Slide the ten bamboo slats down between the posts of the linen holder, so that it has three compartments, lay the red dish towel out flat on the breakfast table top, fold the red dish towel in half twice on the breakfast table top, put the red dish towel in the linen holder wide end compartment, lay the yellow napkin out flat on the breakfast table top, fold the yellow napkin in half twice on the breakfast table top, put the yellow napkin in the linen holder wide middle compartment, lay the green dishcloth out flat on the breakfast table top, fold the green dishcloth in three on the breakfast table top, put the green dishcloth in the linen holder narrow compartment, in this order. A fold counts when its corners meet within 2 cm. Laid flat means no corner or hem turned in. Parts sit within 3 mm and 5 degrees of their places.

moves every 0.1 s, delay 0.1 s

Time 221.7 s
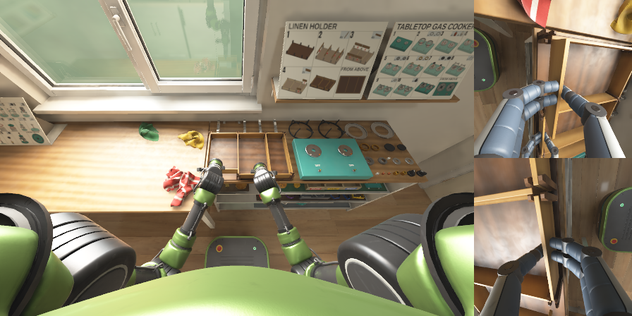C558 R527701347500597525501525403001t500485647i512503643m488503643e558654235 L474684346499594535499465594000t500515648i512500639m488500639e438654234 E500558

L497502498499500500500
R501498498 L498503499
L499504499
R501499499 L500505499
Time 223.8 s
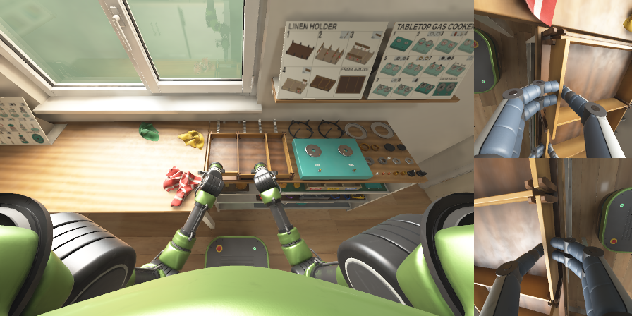C558 R527700347500597525501525403006t500482648i512506644m488505644e558654235 L473693346499594534499466594000t500515648i512500639m488500639e437653232 E500558

Rt500493498i500516502m500516502 L500514500
L500511500
Ri500506501m500506501 L500508500
hold
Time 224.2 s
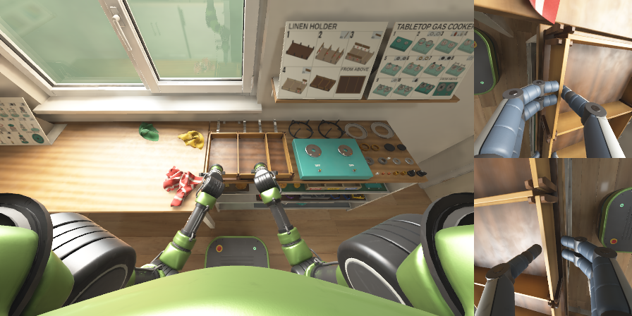C558 R527700347500597525501525403031t500473646i512522646m488522646e558654235 L473698346499594534499466594000t500515649i512500639m488500639e437653232 E500558

L500502499
Rt500501500
hold
hold
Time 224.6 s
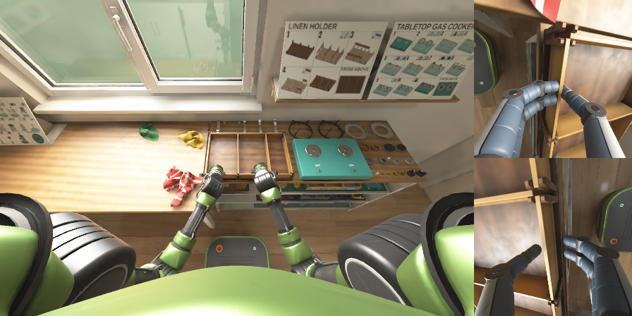C558 R527700347500597525501525403034t500473645i512524646m488525646e558654235 L473699346499594534499466594000t500515649i512500639m488500639e437653232 E500558

Lt500495497i500503499m500503499
Lt500498499i500501500m500501500
Lt500501500i500499500m500499500
Lt500501500i500498500m500498500
Lt500502499i500497500m500496500
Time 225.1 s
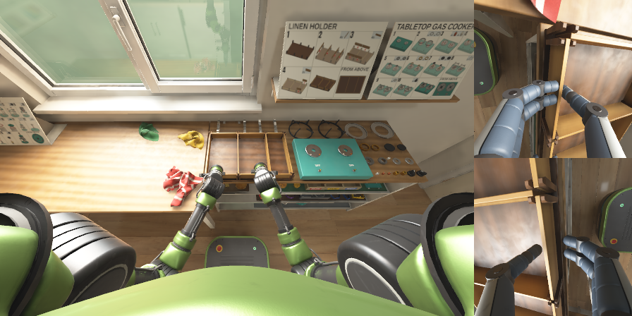C558 R527700347500597525501525403033t500474645i512524646m488525646e558654235 L473699346499594534499466594000t500517649i512500639m488500639e437653232 E500558

Lt500503500i500496501m500496501
Lt500512498i500482505m500482505
Lt500510498i500480506m500480506
Lt500506497i500484505m500484505
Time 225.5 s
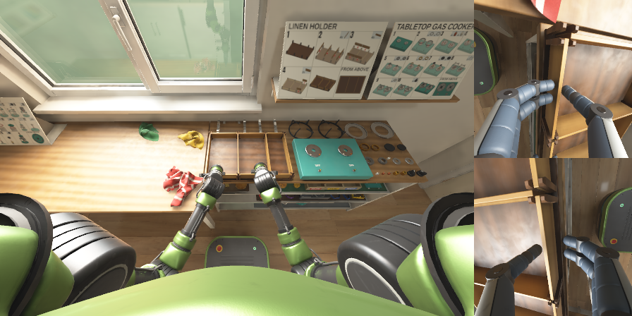C558 R527700347500597525501525403033t500474645i512524646m488525646e558654235 L473699346499594534499466594018t500524648i512489642m488489642e437653232 E500558

Lt500501499i500491503m500491503
Lt500499500
Lt500499500i500497501m500497501
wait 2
R500494498t500492500i500509500m500508500 L500494499t500507499i500491500m500491500
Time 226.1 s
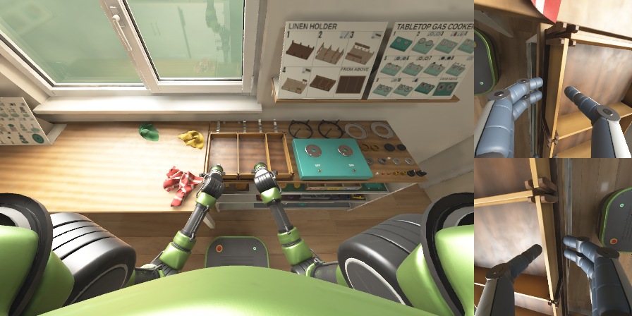C558 R527700347500597525501525403033t500474645i512524646m488525646e558654235 L473699346499594534499466594034t500527646i512476646m488476646e437653232 E500558

R500488498 L500488499
R501479498i500507500m500507500 L500480499t500506500
R501471499 L500472498
R503462497499501500500 L498463497499499500500
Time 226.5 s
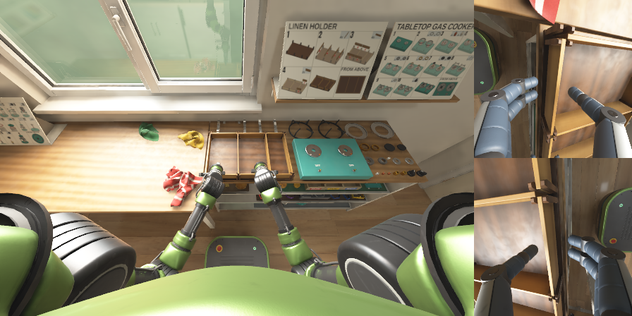C558 R527698346500597525501525403048t500467645i512532646m488532647e558654235 L473696346499594534499466594048t500533645i512468646m488468646e437653232 E500558

R506454495498502500500 L497455495498498500500
R510450493497504501500 L495451493496497500500
R513449491496505501500 L494450491494496499500
R514450491496506501500 L493450490492496499500
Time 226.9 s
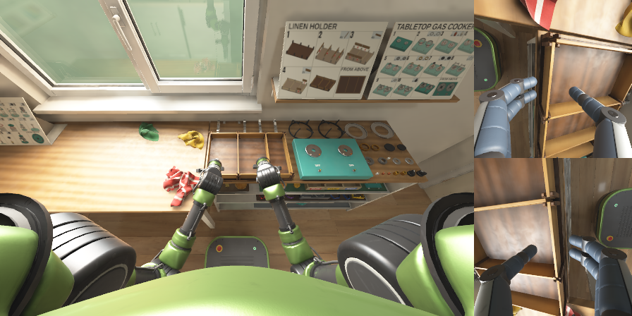C558 R529685345500597524499524403050t500466645i512533646m488533647e557654236 L473684345499595532498468595050t500534646i512467646m488467646e438654233 E500558

R514450490496506500500 L492449490491496499500
R514450489495507500500 L492448490491495500500
R514450488495506500500 L493449490491495500500
R514453489496506500500 L494453491492495499500
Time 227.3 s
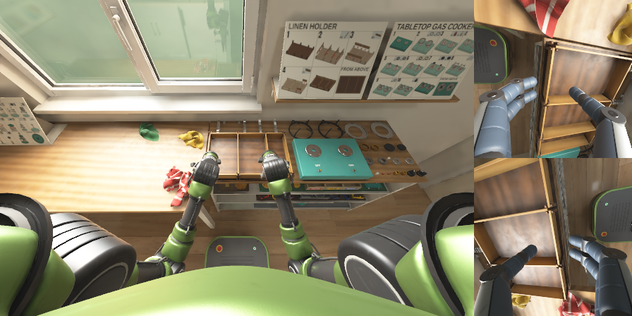C558 R533669343500598519493519402050t500466645i512533646m488533647e556654240 L470668342499597524493476597050t500534646i512467646m488467646e441654239 E500558

R513459490496505500500 L495460491493496499500
R510468492497504500500 L496469493495497500500
R507476494497503500500 L498477494496498500500
R504486495 L499486497
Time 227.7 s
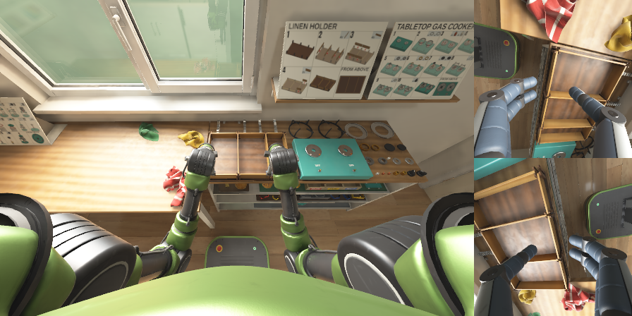C558 R537656339501599515487515402050t500466645i512533646m488533647e553654247 L468655339499599517488483598050t500534646i512467646m488467646e445654249 E500558

R502492497
hold
hold
hold
